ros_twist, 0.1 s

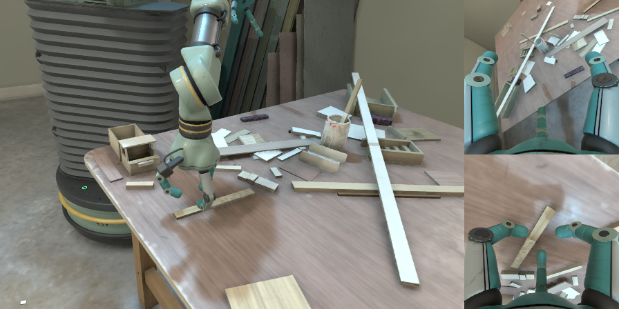R 413 -591 33, 0 0 -100, -61 79 0, 48, tips 0 -32 133, 28 16 133, -27 16 133. L 480 73 315, 55 -68 -48, -81 -57 -12, 142, tips 0 82 147, 71 -41 147, -71 -41 147. Camera 516 -1102 437, -6 87 -49, 99 11 8

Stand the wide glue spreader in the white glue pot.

right_twist: {linear: {x: 0.001, y: -0.006, z: -0.059}, angular: {x: 0.00, y: 0.00, z: 0.00}}
right_gripper: {position: 0.047}
right_thumb: {thumb_x: 0.000, thumb_y: 0.000, thumb_z: 0.000}
right_index: {index_x: 0.000, index_y: 0.000, index_z: 0.000}
right_middle: {middle_x: 0.000, middle_y: 0.000, middle_z: 0.000}
left_twist: {linear: {x: 0.000, y: 0.000, z: 0.000}, angular: {x: 0.00, y: 0.00, z: 0.00}}
left_gripper: {position: 0.142}
left_thumb: {thumb_x: 0.000, thumb_y: 0.000, thumb_z: 0.000}
left_index: {index_x: 0.000, index_y: 0.000, index_z: 0.000}
left_middle: {middle_x: 0.000, middle_y: 0.000, middle_z: 0.000}
